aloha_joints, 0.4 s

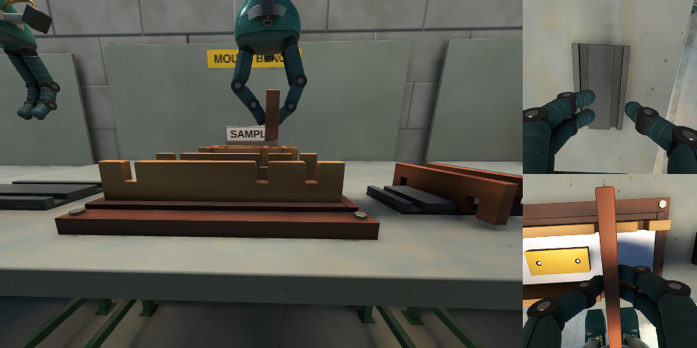R joints 127 41 -69 94 -75 101 -8, 463 -1 141, -1 -3 -100, 0 -100 3, 7, tips 0 -12 145, 12 13 146, -12 13 146. L joints 111 100 -65 103 -72 102 -148, 457 395 153, 0 0 -100, -100 0 0, 31, tips 0 25 145, 12 -24 147, -12 -24 147. Torso joints 379. Base. Camera 188 3 106, 98 3 -20, 3 -100 0
[1.937, 1.744, -1.131, 1.802, -1.260, 1.781, -2.575, 0.25, 0.000, 0.025, 0.145, 0.012, -0.024, 0.147, -0.012, -0.024, 0.147, 2.214, 0.723, -1.198, 1.632, -1.307, 1.769, -0.134, 0.06, 0.000, -0.012, 0.145, 0.012, 0.013, 0.146, -0.012, 0.013, 0.146, 0.379, 0.000, 0.000, 0.000]

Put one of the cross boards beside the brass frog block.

[1.937, 1.744, -1.131, 1.802, -1.260, 1.781, -2.575, 0.25, 0.000, 0.024, 0.145, 0.012, -0.023, 0.147, -0.012, -0.024, 0.147, 2.296, 0.413, -1.231, 1.312, -1.341, 1.764, -0.131, 0.00, 0.000, 0.017, 0.127, 0.012, -0.012, 0.135, -0.012, -0.010, 0.135, 0.379, 0.000, 0.000, 0.000]
